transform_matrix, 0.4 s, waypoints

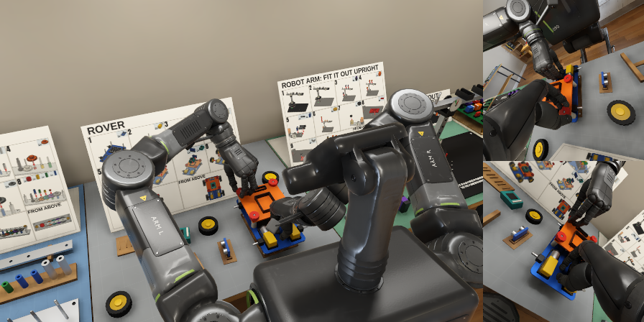R 331 -10 64, 1 1 -100, 99 15 1, 0, tips 14 36 124, 16 57 125, 6 44 74, -9 40 67, -21 39 60. L 472 54 101, -4 -3 -100, 86 51 -5, 16, tips 14 -30 126, 21 -59 126, 3 -62 126, -11 -43 56, -22 -42 51. Base. Camera -156 249 758, 73 -23 -64, -30 -95 0
right matrix: -0.151 0.989 0.009 0.331 0.989 0.151 0.009 -0.010 0.008 0.010 -1.000 0.064; gripper: 0.000; thumb: 0.014 0.036 0.124; index: 0.016 0.057 0.125; middle: 0.006 0.044 0.074; ring: -0.009 0.040 0.067; little: -0.021 0.039 0.060
left matrix: -0.514 0.857 -0.038 0.472 0.857 0.514 -0.025 0.054 -0.002 -0.045 -0.999 0.101; gripper: 0.016; thumb: 0.014 -0.030 0.126; index: 0.021 -0.059 0.126; middle: 0.003 -0.062 0.126; ring: -0.011 -0.043 0.056; little: -0.022 -0.042 0.051
base: 0.000 0.000 0.000

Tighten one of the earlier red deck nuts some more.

right matrix: -0.153 0.988 -0.001 0.329 0.988 0.153 0.000 -0.012 0.001 -0.001 -1.000 0.055; gripper: 0.004; thumb: 0.013 0.034 0.124; index: 0.015 0.061 0.126
left matrix: 0.205 0.979 -0.020 0.475 0.979 -0.205 0.001 0.054 -0.003 -0.020 -1.000 0.099; gripper: 0.000; thumb: 0.014 -0.043 0.122; index: 0.021 -0.055 0.124; middle: 0.004 -0.055 0.123; ring: -0.010 -0.042 0.056
